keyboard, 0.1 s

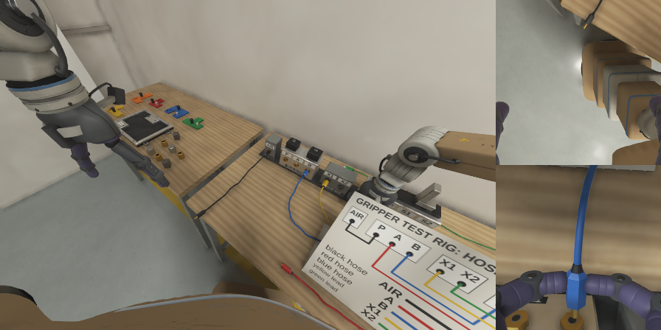R 405 546 289, 0 100 0, -78 0 62, 10, tips 0 -15 129, 0 11 128. L -234 246 200, 0 100 0, 99 0 -15, 126, tips 0 75 146, 0 -74 147. Base. Camera 1453, 0 73 68, 100 0 0

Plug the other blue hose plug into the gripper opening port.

R> f1 x10 L> d1 s1
